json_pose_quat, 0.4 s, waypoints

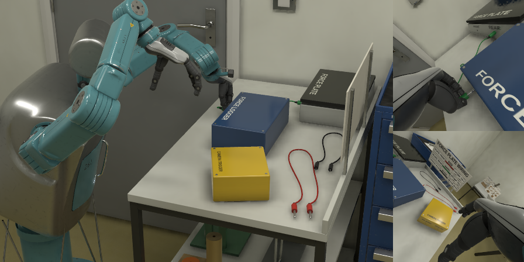R 493 -119 298, 0 0 -100, 100 0 0, 96, tips 15 -12 123, 21 106 124, 4 106 125. L 539 362 43, 11 -9 -99, -17 -98 7, 7, tips 15 -36 124, 21 -58 125, 5 -59 125. Base. Camera 902 -1639 929, -21 88 -43, 98 22 -2
{"right": {"position": [0.493, -0.119, 0.298], "rotation": [0.000, 0.707, 0.707, 0.000], "gripper": 0.096, "thumb": [0.015, -0.012, 0.123], "index": [0.021, 0.106, 0.124], "middle": [0.004, 0.106, 0.125]}, "left": {"position": [0.539, 0.362, 0.043], "rotation": [0.040, 0.994, -0.082, 0.057], "gripper": 0.007, "thumb": [0.015, -0.036, 0.124], "index": [0.021, -0.058, 0.125], "middle": [0.005, -0.059, 0.125]}, "base": [0.000, 0.000, 0.000]}

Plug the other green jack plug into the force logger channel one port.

{"left": {"position": [0.543, 0.361, 0.043], "gripper": 0.000, "thumb": [0.019, -0.061, 0.113], "index": [0.020, -0.042, 0.118], "middle": [0.005, -0.048, 0.119]}}
